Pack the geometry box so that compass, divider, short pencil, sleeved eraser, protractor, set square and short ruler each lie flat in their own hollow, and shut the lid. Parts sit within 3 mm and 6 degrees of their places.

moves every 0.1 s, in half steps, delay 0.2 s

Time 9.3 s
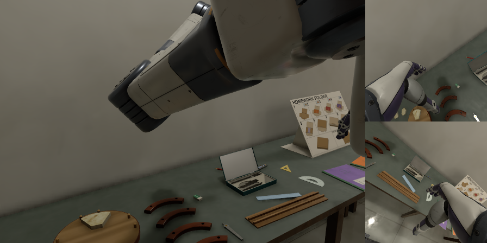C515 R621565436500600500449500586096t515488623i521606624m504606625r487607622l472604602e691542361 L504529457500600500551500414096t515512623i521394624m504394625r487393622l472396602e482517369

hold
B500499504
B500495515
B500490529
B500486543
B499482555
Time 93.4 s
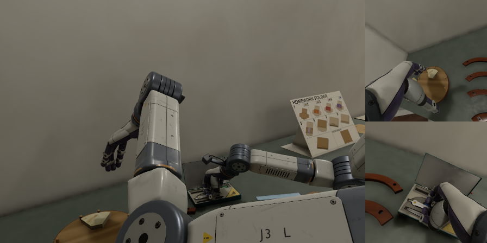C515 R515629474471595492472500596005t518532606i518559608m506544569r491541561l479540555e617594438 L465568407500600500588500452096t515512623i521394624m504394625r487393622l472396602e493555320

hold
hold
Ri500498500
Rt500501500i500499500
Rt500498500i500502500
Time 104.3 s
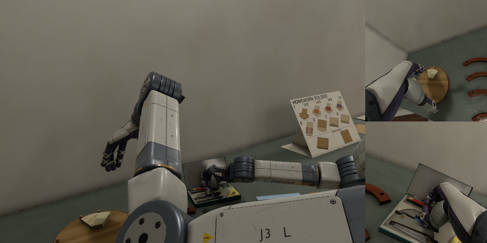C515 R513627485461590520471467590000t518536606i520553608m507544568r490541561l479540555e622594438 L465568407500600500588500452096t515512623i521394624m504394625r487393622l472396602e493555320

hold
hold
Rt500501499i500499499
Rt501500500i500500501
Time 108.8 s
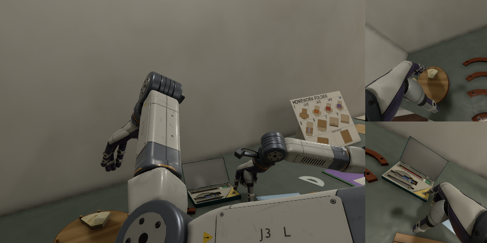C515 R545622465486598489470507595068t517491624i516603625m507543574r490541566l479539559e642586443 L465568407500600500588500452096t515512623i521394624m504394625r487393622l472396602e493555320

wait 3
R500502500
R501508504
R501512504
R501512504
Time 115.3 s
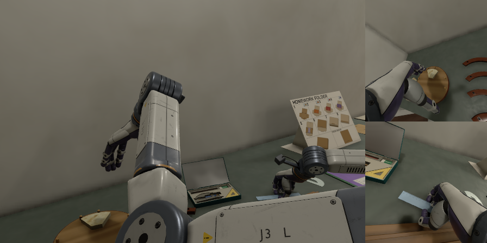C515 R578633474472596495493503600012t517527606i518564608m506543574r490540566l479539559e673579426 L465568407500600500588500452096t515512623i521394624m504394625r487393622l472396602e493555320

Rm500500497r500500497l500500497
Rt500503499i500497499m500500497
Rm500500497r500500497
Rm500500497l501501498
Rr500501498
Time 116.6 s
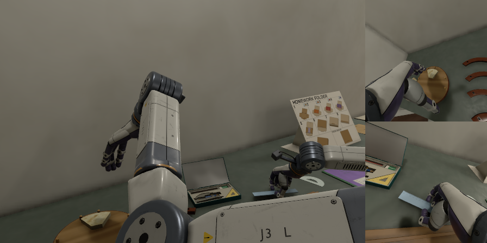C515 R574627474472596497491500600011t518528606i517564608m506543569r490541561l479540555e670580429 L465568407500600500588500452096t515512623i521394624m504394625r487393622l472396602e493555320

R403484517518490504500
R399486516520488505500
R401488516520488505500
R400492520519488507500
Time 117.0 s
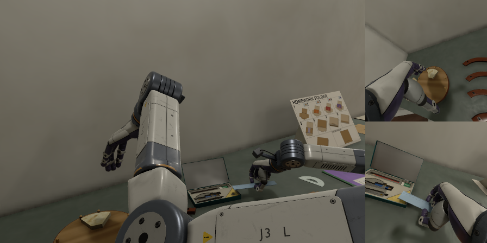C515 R555622478470595507485488598011t518528606i517564608m506543569r490541561l479540555e656586436 L465568407500600500588500452096t515512623i521394624m504394625r487393622l472396602e493555320

R402498521519490507500e421522506
R406502520517490506500
R414506516515490505500
R425514514513492507500
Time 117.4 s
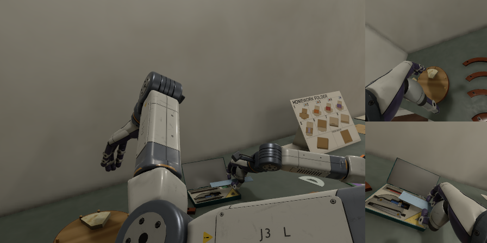C515 R534620482466592517477475594011t518528606i517564608m506543569r490541561l479540555e639591438 L465568407500600500588500452096t515512623i521394624m504394625r487393622l472396602e493555320

R441518511511494506500
R468514508
R490506505
R500502500
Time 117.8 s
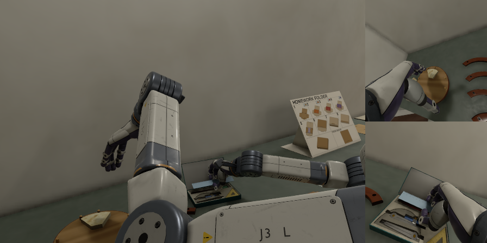C515 R519622486462589523473465590011t518528606i517564608m506543569r490541561l479540555e626594437 L465568407500600500588500452096t515512623i521394624m504394625r487393622l472396602e493555320

hold
hold
R503506499502498501500
R506510496502496501500
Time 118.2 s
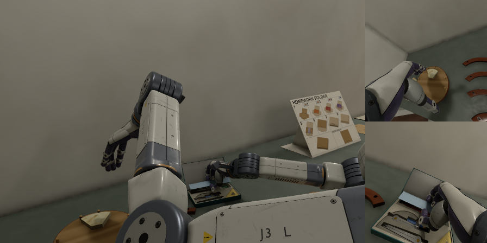C515 R517623486461589524473464589011t518528606i517564608m506543569r490541561l479540555e625595436 L465568407500600500588500452096t515512623i521394624m504394625r487393622l472396602e493555320

R506514496
R503512497
R500510500
R500506500
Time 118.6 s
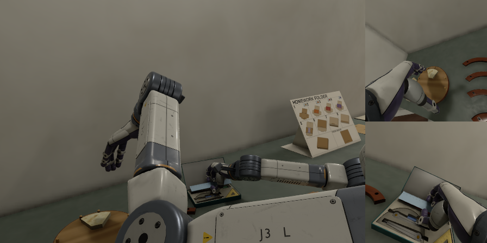C515 R518625486460589524472464589011t518528606i517564608m506543569r490541561l479540555e626595436 L465568407500600500588500452096t515512623i521394624m504394625r487393622l472396602e493555320

hold
hold
R502500501
hold
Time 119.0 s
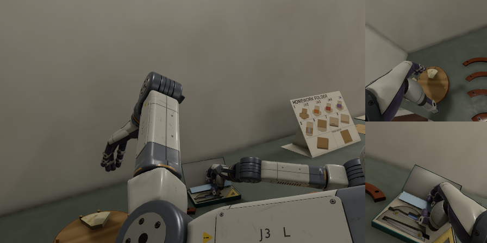C515 R518626486460589524472464589011t518528606i517564608m506543569r490541561l479540555e626595435 L465568407500600500588500452096t515512623i521394624m504394625r487393622l472396602e493555320

hold
R497500501
hold
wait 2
R497500501500498500500
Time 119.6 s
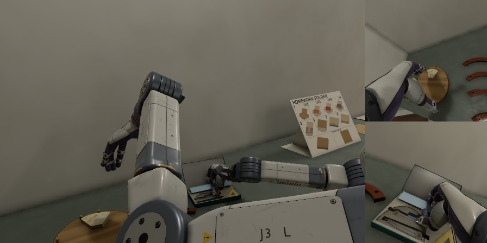C515 R518626486460589524472464589011t518528606i517564608m506543569r490541561l479540555e626595435 L465568407500600500588500452096t515512623i521394624m504394625r487393622l472396602e493555320

hold
R497500501500498500500
hold
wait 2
Rt499500500i500498499
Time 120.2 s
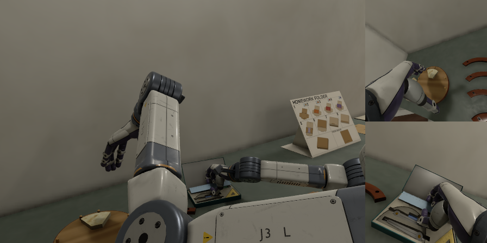C515 R518626486460589523470464588011t518528606i517564608m506543569r490541561l479540555e626595436 L465568407500600500588500452096t515512623i521394624m504394625r487393622l472396602e493555320

Rt500501500i500499500
Rt500498500i500502500
Rt500496501i500504500
Rt500496500
Rt500499500i500503500m500500502r500500502l500500502
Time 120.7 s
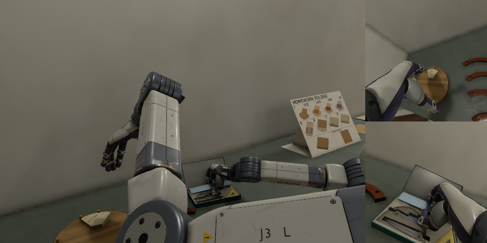C515 R518626486460589523470464588012t518527607i517565608m506543569r490541561l479540555e626595436 L465568407500600500588500452096t515512623i521394624m504394625r487393622l472396602e493555320

Rm500500504r500499503
Rm500500504
R500496500m500500503r500500502l500500502
R500488500t499500500r500500502
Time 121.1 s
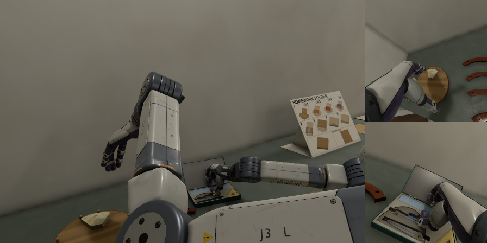C515 R518626486460589523470464588016t518525607i517569608m506543572r490541563l479540557e626595436 L465568407500600500588500452096t515512623i521394624m504394625r487393622l472396602e493555320

R500482500m500500501e502492511
R499476497l500499501
R501480498
R501490498
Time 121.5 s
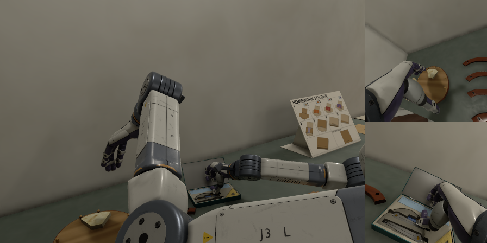C515 R517624486460589523470464588016t517525607i517569608m506543574r491540565l479540559e626594437 L465568407500600500588500452096t515512623i521394624m504394625r487393622l472396602e493555320

hold
hold
R500500500
R502496501t501505500i500495500
R516478503498506499500
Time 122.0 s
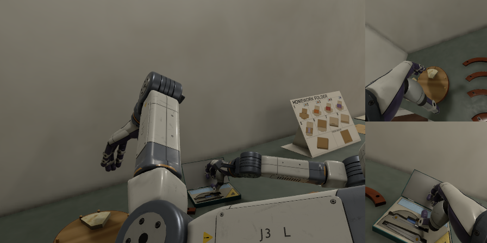C515 R518622485460589523470464588016t517525607i517569608m506543574r491540566l478539559e627594438 L465568407500600500588500452096t515512623i521394624m504394625r487393622l472396602e493555320

R536458506496514499500
R561452507492522497500t500499499i500498499
R582458508491528497500t500503498i501494497m500500499r500500499l500500499e542492502
R594470510490532499500t500499499i501498499m499500500r499500500l501500500e547492499
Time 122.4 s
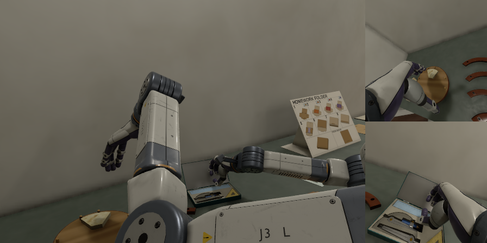C515 R522616486462589524476465591009t518530607i517564608m506543574r491540566l478539559e628593438 L465568407500600500588500452096t515512623i521394624m504394625r487393622l472396602e493555320

R598476511490534499500t500505498i501494498m500500498r499500498l501500499
R605484515488536498500t500500501i499503501m500500501r500500501l500500501
R609490517488538498500l500500501
R610496519487538500500
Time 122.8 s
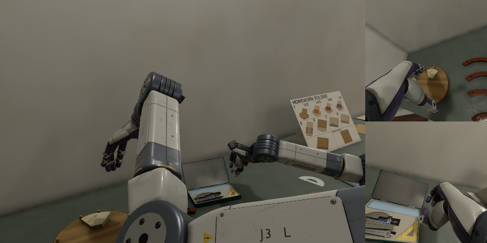C515 R541610488468591525496472596005t518531605i519560606m506543573r490540565l479539559e637592438 L465568407500600500588500452096t515512623i521394624m504394625r487393622l472396602e493555320

R609498521489538500500i500501501e551492482
R608502523489538500500e549492481
R607506522489540502500e544496477
R610508519489540502500
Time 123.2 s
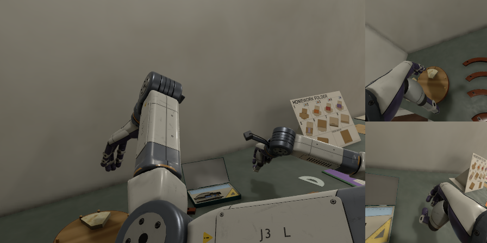C515 R564609492474593525521480596008t518531606i518564608m506543574r490540566l479539560e647591434 L465568407500600500588500452096t515512623i521394624m504394625r487393622l472396602e493555320

R612510518489538502500
R614514519490538505500
R614516521490538505500e539498461
R609522521492536506500e534498463
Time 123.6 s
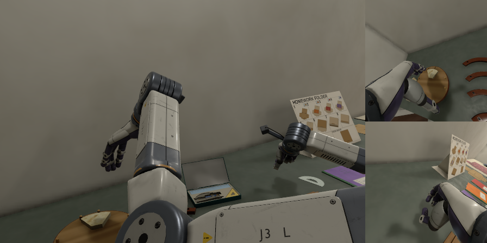C515 R586611496478595524546488588008t518531606i518563608m506543574r490540566l479539560e656591428 L465568407500600500588500452096t515512623i521394624m504394625r487393622l472396602e493555320

R603526521492536506500e527500465
R595538518492532504500e519504464
R582542514494528504500e514504467
R561550508497520503500
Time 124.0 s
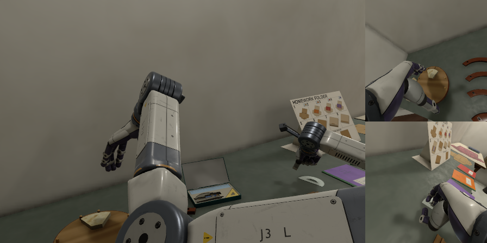C515 R608616500480595523567496574008t518531606i518563608m506543574r490540566l479539560e664591420 L465568407500600500588500452096t515512623i521394624m504394625r487393622l472396602e493555320

R537548504497514501500
R517534500
R504514499500502500500
hold
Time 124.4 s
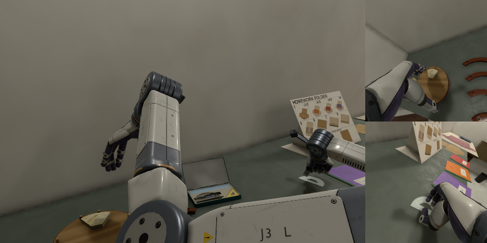C515 R619625501481595523576500565008t518531606i518563608m506543574r490540566l479539560e665592414 L465568407500600500588500452096t515512623i521394624m504394625r487393622l472396602e493555320

hold
hold
R501514498
R503530497502502501500
R504534495
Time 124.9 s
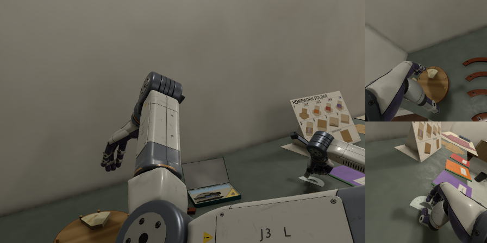C515 R619626501481595523576500565008t518531606i518563608m506543574r490540566l479539560e665592413 L465568407500600500588500452096t515512623i521394624m504394625r487393622l472396602e493555320

R503526497
R503518499
R501512498
hold
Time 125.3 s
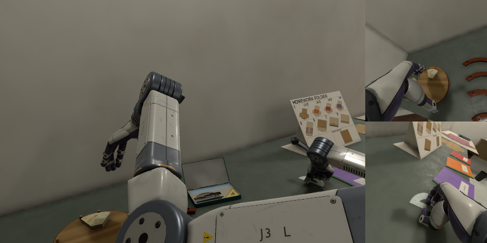C515 R620631501481595524577499564008t518531606i518563608m506543574r490540566l479539560e665594410 L465568407500600500588500452096t515512623i521394624m504394625r487393622l472396602e493555320

hold
R500502500
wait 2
Rt500505500i500495500
hold
Ri501495500
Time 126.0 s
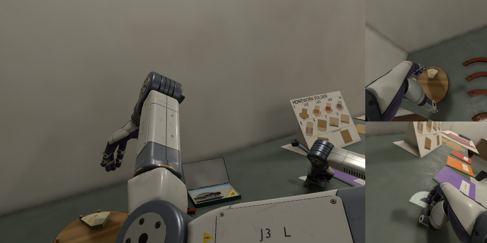C515 R620633500481595524577499564008t518531606i518563608m506543574r490540566l479539560e664594410 L465568407500600500588500452096t515512623i521394624m504394625r487393622l472396602e493555320

Rt500501500
Rt500500499i501497499m500500499r500500499l500500499
R499504502i500498498m500500497r500500497l500500498
Rt500502499i500497499l500500497
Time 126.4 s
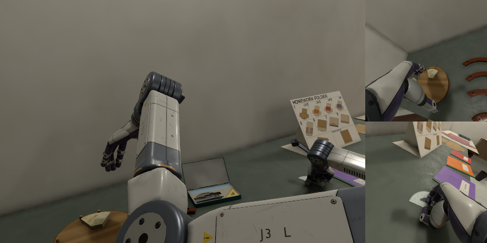C515 R620633500481595524577499564003t518534607i519560609m506543574r490540566l479539560e664594410 L465568407500600500588500452096t515512623i521394624m504394625r487393622l472396602e493555320

Rt500502499i500497499m500500497r500500497
Rm500500497r500501498l501501498
hold
hold
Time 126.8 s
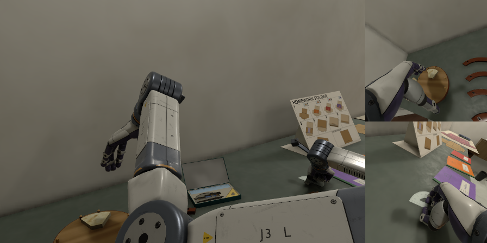C515 R620633500481595524577499564003t518533606i518559608m506543571r490540563l478539557e664594410 L465568407500600500588500452096t515512623i521394624m504394625r487393622l472396602e493555320

R500494500
R495486496500498500500r499500499l500500499
R473472493500490500500
R446464485500482500500
R419464478500476500500
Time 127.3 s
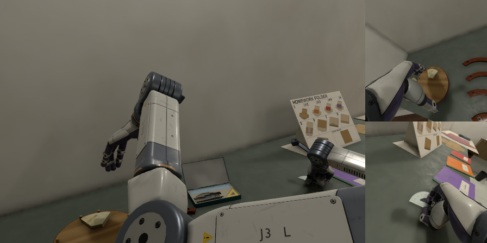C515 R619632500481595524577499564003t518533606i518559608m506543569r490541562l479540556e665594410 L465568407500600500588500452096t515512623i521394624m504394625r487393622l472396602e493555320

R406474471498472499500e484500526
R399482467498468499500e482500528
R399486467500466500500e480502527
R397488466499466502500e472506524
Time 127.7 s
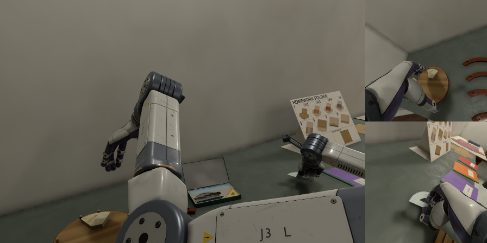C515 R605625496477595521566499575003t518533606i518559608m506543569r490541561l479540555e662594414 L465568407500600500588500452096t515512623i521394624m504394625r487393622l472396602e493555320

R397488468499466502500e467506529
R395488472499466502500e461506533
R392490471500466500500
R390492468500466500500
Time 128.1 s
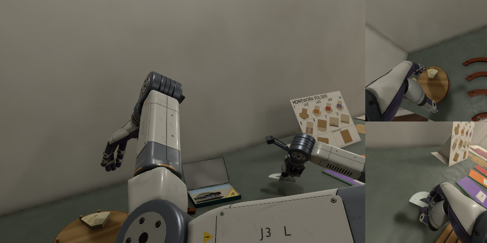C515 R584623489473595515547500588003t518533606i518559608m506543569r490541561l479540555e657595419 L465568407500600500588500452096t515512623i521394624m504394625r487393622l472396602e493555320

R392494464499464502500
R394496463499464502500
R398498464499466502500e446504526
R399502462500466500500e443502524
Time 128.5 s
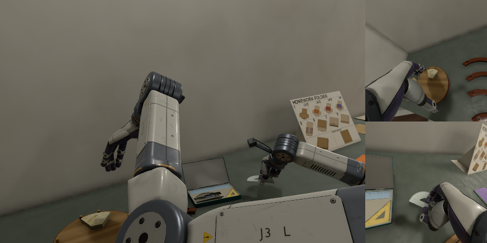C515 R562621482471595508524500597003t518533606i518559608m506543569r490541561l479540555e646597425 L465568407500600500588500452096t515512623i521394624m504394625r487393622l472396602e493555320

R401504463500468500500
R398504464499468502500
R397504466499466502500
R404508471500468500500
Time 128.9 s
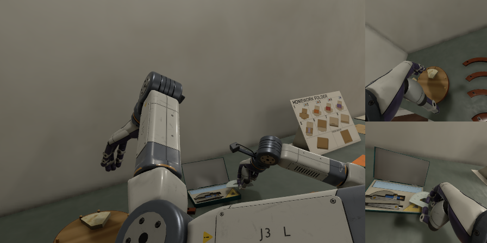C515 R542621475470595501501500600003t518533606i518559608m506543569r490541561l479540555e634598430 L465568407500600500588500452096t515512623i521394624m504394625r487393622l472396602e493555320

R413510476500472500500
R428516481499478502500
R446518485499482502500
R468514489
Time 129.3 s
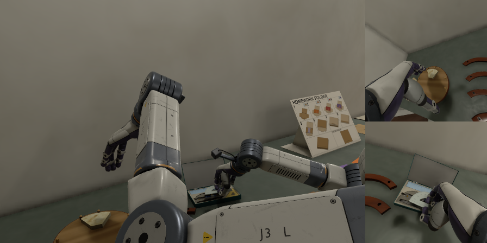C515 R522623469471595494479500598003t518533606i518559608m506543569r490541561l479540555e621598432 L465568407500600500588500452096t515512623i521394624m504394625r487393622l472396602e493555320

R489504496500496500500
hold
R502500501
hold
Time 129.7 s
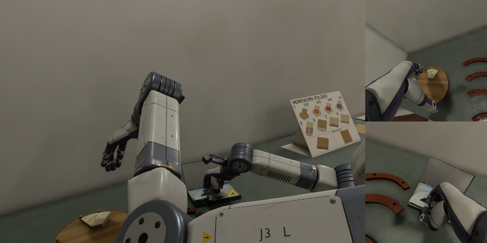C515 R514625466471595491471500596003t518533606i518559608m506543569r490541561l479540555e616598432 L465568407500600500588500452096t515512623i521394624m504394625r487393622l472396602e493555320

R501504503499500502500
R504508506
R506514508
R504516508
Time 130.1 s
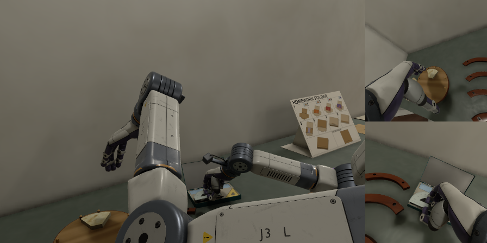C515 R514626467470595491471500596003t518533606i518559608m506543569r490541561l479540555e616598432 L465568407500600500588500452096t515512623i521394624m504394625r487393622l472396602e493555320

R502514505502498501500
R501510503e507496505
R500504500500500500500
hold
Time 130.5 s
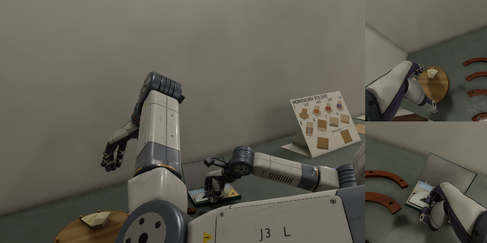C515 R515629468470595491470499596003t518533606i518559608m506543569r490541561l479540555e618598431 L465568407500600500588500452096t515512623i521394624m504394625r487393622l472396602e493555320

hold
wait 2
R499502497500498500500
hold
hold
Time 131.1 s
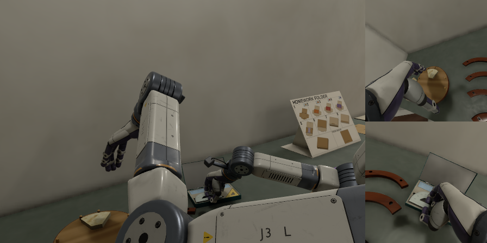C515 R515629468470595491471500596003t518533606i518559608m506543569r490541561l479540555e618597432 L465568407500600500588500452096t515512623i521394624m504394625r487393622l472396602e493555320

R501504498
hold
hold
R500502500
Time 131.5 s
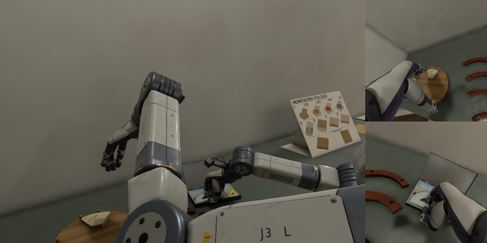C515 R515629467470595491470500595003t518534606i518559609m506543569r490541561l479540555e618597432 L465568407500600500588500452096t515512623i521394624m504394625r487393622l472396602e493555320

R500502500501500498500t500501500i500498499
Rt500499500i500499500
Rt500498500i500502500
Rt500497501
Rt500498501
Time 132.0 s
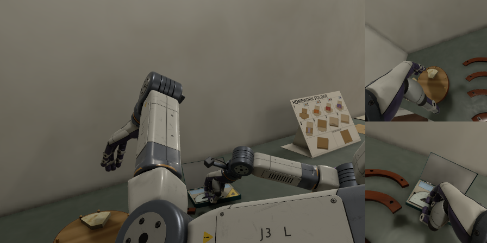C515 R515629467471595491470500595003t518533605i518559609m506543569r490541561l479540555e618597432 L465568407500600500588500452096t515512623i521394624m504394625r487393622l472396602e493555320

Ri500501500
R498498499
R498492499t500498501
R498484499
R499474502t499500500i500501500m500500502r500500502l500500501
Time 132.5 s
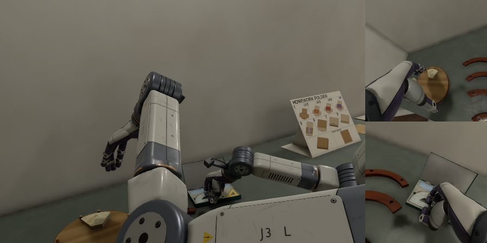C515 R515629467471595491470500595006t518532606i518562609m506543569r490541561l479540555e618597432 L465568407500600500588500452096t515512623i521394624m504394625r487393622l472396602e493555320

R501476503m500500504l500499502
R501486503m500500504r500499503l500499503
Ri500500499m500500503r500500502
Rr500500502
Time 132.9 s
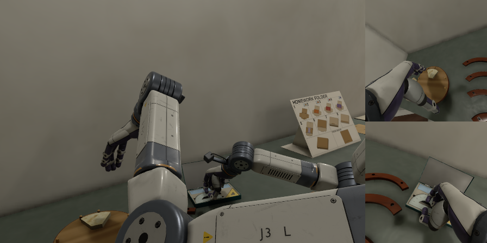C515 R515624467471595491470500595006t518531606i518562609m506543572r490541563l478540557e617597433 L465568407500600500588500452096t515512623i521394624m504394625r487393622l472396602e493555320

Rr500500502l501500502
R500496500t500494501i499506500
R497474501t498484503i497518502
R497450503t498482511i497525515
R497428509501500498500t498477516i498533516m500500501
